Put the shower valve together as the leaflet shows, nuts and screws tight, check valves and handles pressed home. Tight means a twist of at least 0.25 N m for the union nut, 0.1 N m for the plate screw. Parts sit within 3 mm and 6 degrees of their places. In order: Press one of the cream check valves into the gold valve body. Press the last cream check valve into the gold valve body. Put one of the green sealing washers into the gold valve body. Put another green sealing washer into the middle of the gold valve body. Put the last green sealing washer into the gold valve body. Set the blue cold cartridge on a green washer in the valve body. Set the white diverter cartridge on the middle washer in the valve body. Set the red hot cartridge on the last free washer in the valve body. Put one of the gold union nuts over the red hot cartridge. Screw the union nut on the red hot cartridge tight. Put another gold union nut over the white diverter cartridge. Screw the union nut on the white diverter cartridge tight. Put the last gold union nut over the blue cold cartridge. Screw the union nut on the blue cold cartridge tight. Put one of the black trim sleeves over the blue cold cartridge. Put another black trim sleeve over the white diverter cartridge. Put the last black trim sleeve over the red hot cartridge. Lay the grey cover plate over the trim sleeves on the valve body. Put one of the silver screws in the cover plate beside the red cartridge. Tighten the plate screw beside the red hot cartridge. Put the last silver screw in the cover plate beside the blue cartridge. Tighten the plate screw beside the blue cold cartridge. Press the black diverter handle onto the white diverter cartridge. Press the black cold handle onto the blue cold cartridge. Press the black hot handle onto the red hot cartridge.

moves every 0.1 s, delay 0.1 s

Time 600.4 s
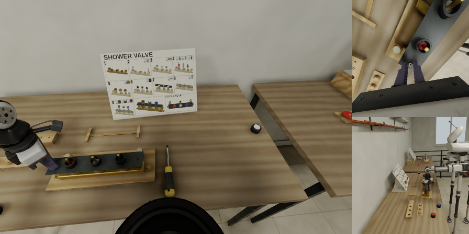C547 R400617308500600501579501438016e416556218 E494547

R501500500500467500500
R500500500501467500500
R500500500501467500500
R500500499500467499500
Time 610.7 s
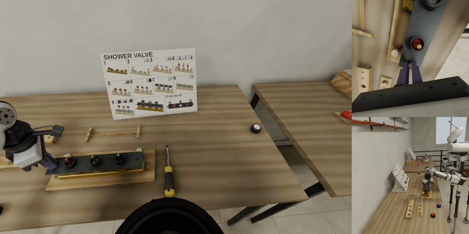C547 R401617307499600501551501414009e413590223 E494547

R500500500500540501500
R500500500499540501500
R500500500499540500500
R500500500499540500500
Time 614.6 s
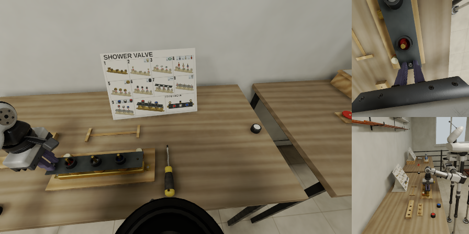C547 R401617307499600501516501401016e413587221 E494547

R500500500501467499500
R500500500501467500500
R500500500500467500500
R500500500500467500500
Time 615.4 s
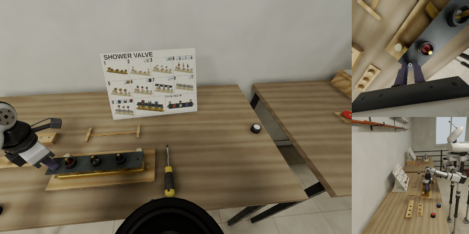C547 R401617307498600501589502454016e413586221 E494547

R500500501501467499500
R500500500501466499500
R500500500500466499500
R500500500500467500500
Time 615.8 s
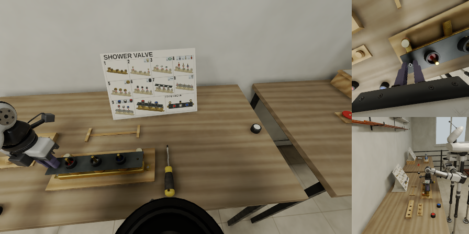C547 R401617307499600501600501499016e413586221 E494547

R500500500500467500500
R500500500500467500500
R500500500500467499500
R500500500501474500500
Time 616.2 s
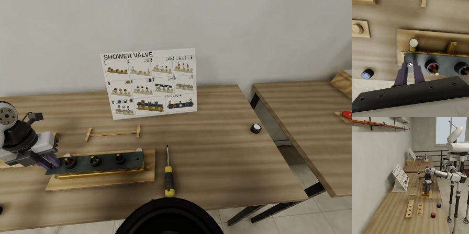C547 R400617307499600501590501543016e413585221 E494547

R500500500501486500500
hold
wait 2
R499500499
hold
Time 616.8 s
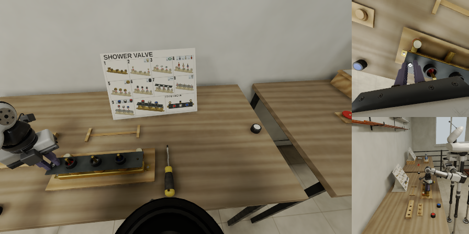C547 R401617307499600501581500559016e413585221 E494547

hold
hold
R501500500500500500484
hold
hold
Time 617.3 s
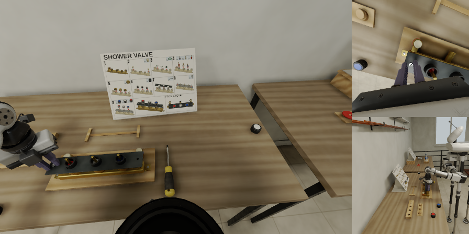C547 R400617307499600501581500559016e413585221 E494547

hold
R499500500
hold
hold
hold
R500500500
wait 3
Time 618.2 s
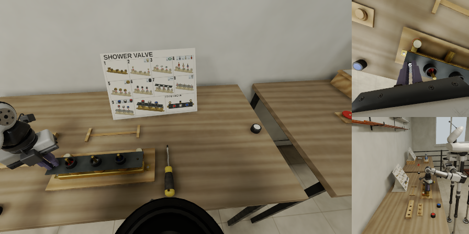C547 R401617307499600501581500559009e413585221 E494547

hold
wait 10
R500500500500509500500
R500500500499525500500
R499500500499537501500
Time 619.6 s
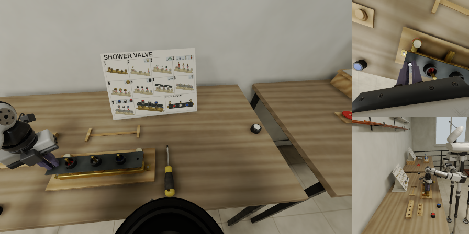C547 R401617307499600501583500556009e413585221 E494547

R499500500500542501500
R499500500500543501500
R500500500500543501500
R500500500499543501500
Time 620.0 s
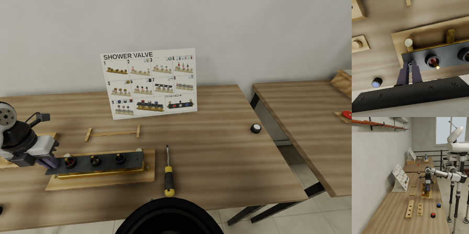C547 R400617307499600501600501504009e413585221 E494547

R500500500499543501500
R500500500499543501500
R500500500500543500500
R500500500500543500500
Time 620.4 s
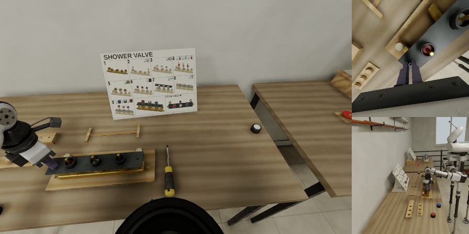C547 R400617307498600501585502447009e413584220 E494547

R500500500500543500500
R500500500499543501500
R500500500499543501500
R500500500500543501500
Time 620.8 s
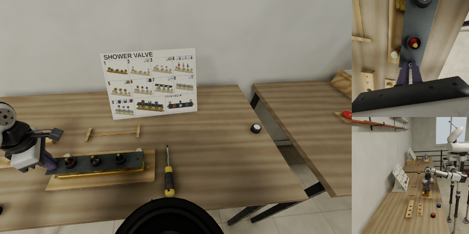C547 R401617307499600502540502408009e413583220 E494547

R500500500500542500500
R500500500499542500500
R500500500499543501500
R500500500499543501500
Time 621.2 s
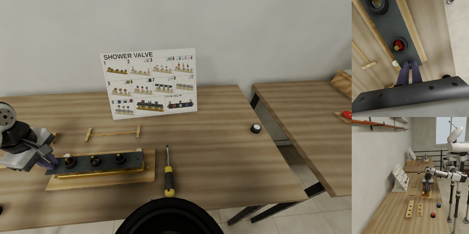C547 R401617307499600502482502402009e413583220 E494547

R500500500500543501500
R500500500500543500500
R500500500500534500500
R500500500499518501500
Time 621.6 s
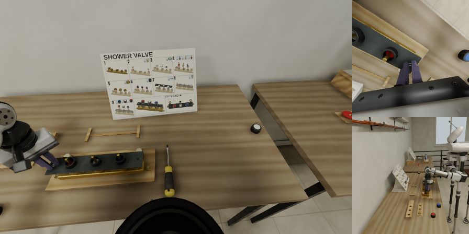C547 R401617307499600502430501429009e413583220 E494547

hold
hold
R500500500500500500514
R500500500500500500507
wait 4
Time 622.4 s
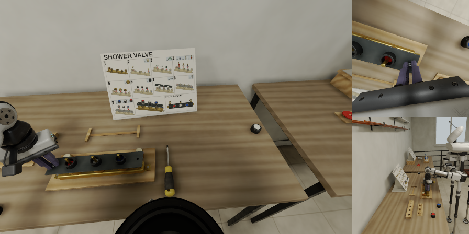C547 R401617307499600501419500441009e413582220 E494547

hold
hold
hold
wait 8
R500500500500493500500
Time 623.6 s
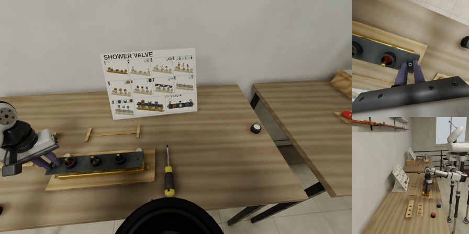C547 R401617307499600501419500441016e413582220 E494547

R500500500500481500500
R500500500500471500500
R500500500501467499500
R500500499501467499500
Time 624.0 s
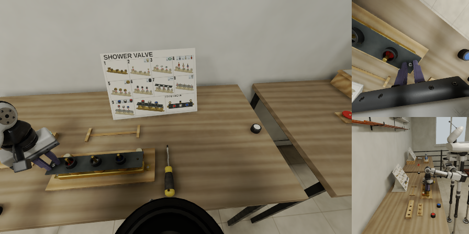C547 R401617308499600501439500421016e413582220 E494547

R500500499500467499500
R501500500500467500500
R501500500500466500500
R500500500500467500500
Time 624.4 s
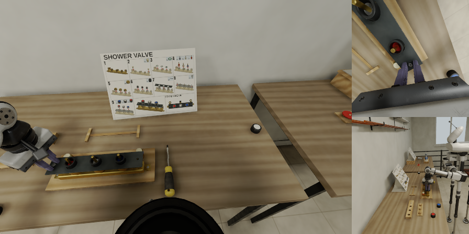C547 R401617307499600501481501402016e413581220 E494547

R500500500501467499500
R500500500501467499500
R500500500501467499500
R500500500500467500500
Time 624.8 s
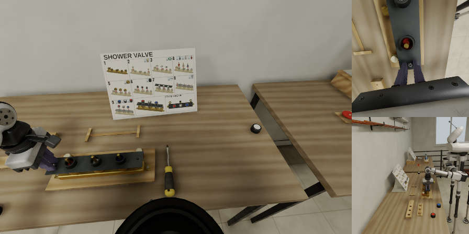C547 R401617307499600501527502404016e413581219 E494547

R500501500500466500500
R500500500500466500500
R500500500500467499500
R500500500500467499500
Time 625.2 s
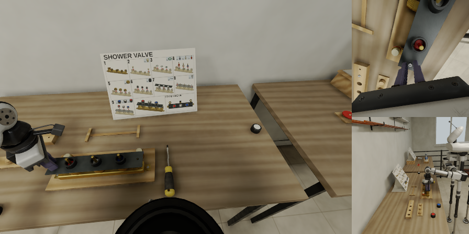C547 R401617307499600501563502423016e413580219 E494547

R500500500501467500500
R500500500501467500500
R500500500500467500500
R499500500500467499500
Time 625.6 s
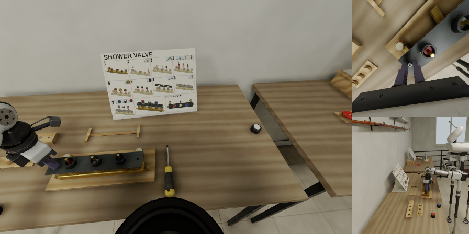C547 R401617307499600501593501464016e413579219 E494547

R500500500500467500500
R500500500501467500500
R500500500501467500500
R500500500501467499500
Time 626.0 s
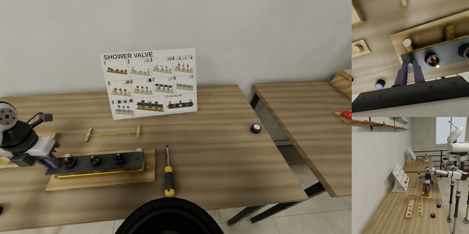C547 R400617307499600501600501510016e413578219 E494547

R500500500500467499500
R500500500500466499500
R500500500500473500500
R500500500500486500500
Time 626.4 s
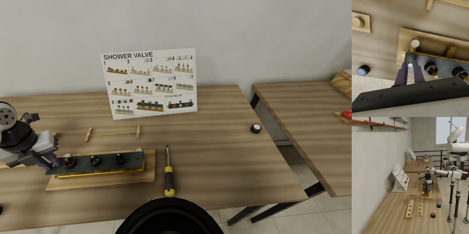C547 R401617307499600501585500553016e413577219 E494547

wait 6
R500500500500500500484
hold
hold
hold
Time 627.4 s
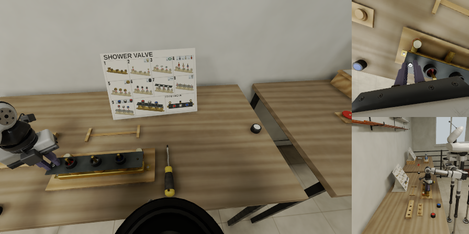C547 R401617307499600501581500559016e413577219 E494547

hold
hold
hold
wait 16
R500500500500509500500
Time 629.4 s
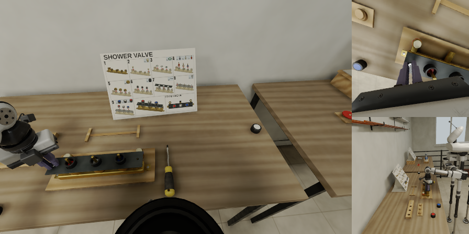C547 R400617307499600501581500559009e413577219 E494547

R500500500500525501500
R500500500500537501500
R500500500500542501500
R500500500499543500500
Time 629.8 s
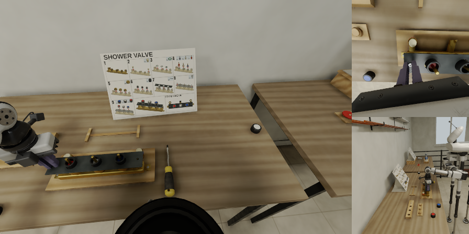C547 R401617307499600501596501526009e413577219 E494547

R500500500499543501500
R500500500499543501500
R500500500500543501500
R500500500500543500500
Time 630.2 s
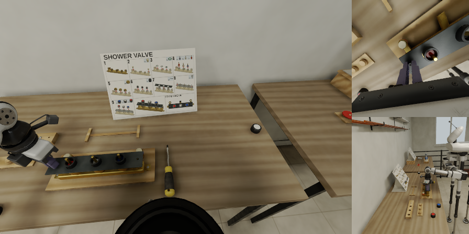C547 R401617307499600501594502467009e413577219 E494547

R500500500500543500500
R500500500499543501500
R500500500499543501500
R500500500499543501500
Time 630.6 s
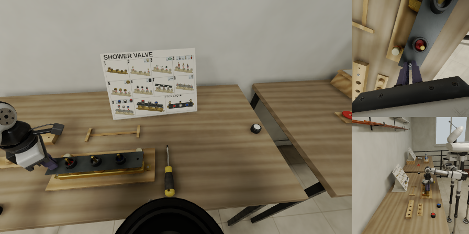C547 R401617307499600501559502420009e413578219 E494547

R500500500500543500500
R500500500500542500500
R500500500500542500500
R500500500500543501500
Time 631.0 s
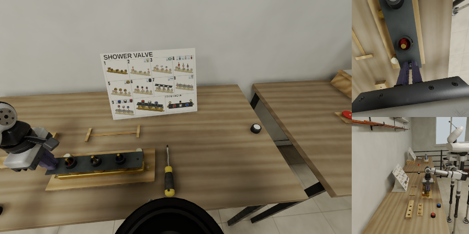C547 R401617307499600501504502400009e413578219 E494547

R500500500499543501500
R500500500499543501500
R500500500499543501500
R500500500500543501500
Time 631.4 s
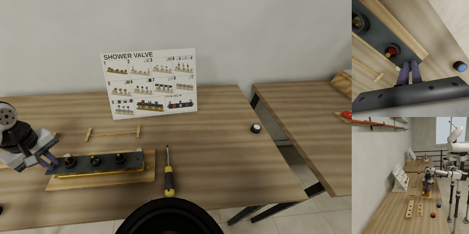C547 R401617307499600501454501411009e413579219 E494547

R500500500500534501500
R500500500500518500500
hold
hold
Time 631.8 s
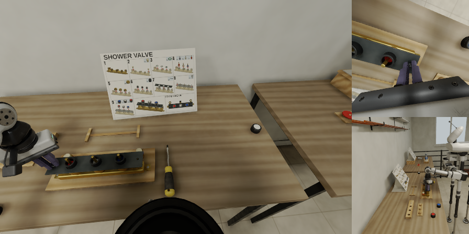C547 R401617307499600502419500441009e413579219 E494547

R500500500500500500514
R500500500500500500507
hold
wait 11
R500500500500493500500
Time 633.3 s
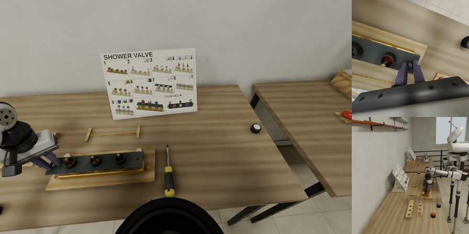C547 R401617307499600502419500441016e413579219 E494547

R500500500500481500500
R500500500500471500500
R500500500501467499500
R500500500501467499500
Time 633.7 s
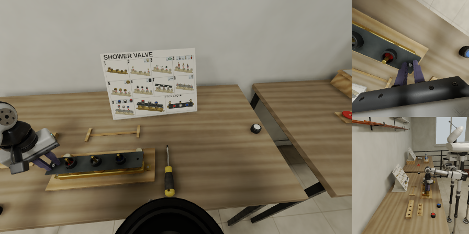C547 R401617307499600501434500425016e413578219 E494547

R500500500500467499500
R500500500500467500500
R500500500500466500500
R500500500500467500500
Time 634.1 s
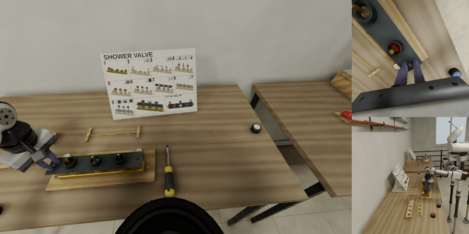C547 R401617307499600501469501405016e413577219 E494547

R500500500500467499500
R499500500501467499500
R499500499501466500500
R500500499500467500500
